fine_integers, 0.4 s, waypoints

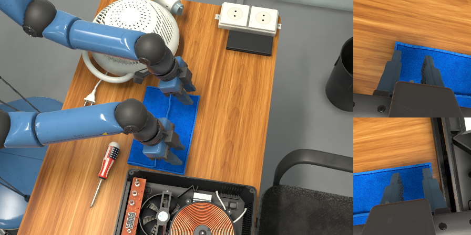R 718 -64 61, 45 1 -89, 2 -100 0, 31. L 713 117 61, 43 1 -90, 2 -100 0, 32. Camera 809 -438 1108, -10 41 -90, 98 20 -1
71756,-6382,6095,-30542,-352,-7310,3149,71324,11733,6088,-30607,-343,-6847,3246

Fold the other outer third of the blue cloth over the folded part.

74228,-6557,1943,-30480,-218,-7397,3149,74196,11452,1991,-30611,-361,-6853,3246
